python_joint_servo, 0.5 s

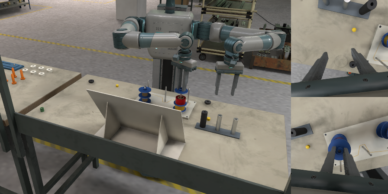R joints 94 -2 -84 84 -86 96 -58, 552 143 153, 0 0 -100, -57 -82 0, 23. L joints 99 63 -92 115 -84 94 -120, 528 368 140, 0 0 -100, 15 -99 0, 72. Torso joints 678. Base. Camera 1822 189 787, -86 -16 -48, -20 98 2
right.servo_j([1.646, -0.034, -1.473, 1.471, -1.505, 1.669, -1.020])
right.gripper.move(0.023)
left.servo_j([1.729, 1.108, -1.608, 2.003, -1.465, 1.633, -2.099])
left.gripper.move(0.072)
torso.move(0.678)
base.move(0.000, 0.000, 0.000)

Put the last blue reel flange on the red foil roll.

right.servo_j([1.598, -0.029, -1.511, 1.485, -1.548, 1.630, -1.016])
right.gripper.move(0.013)
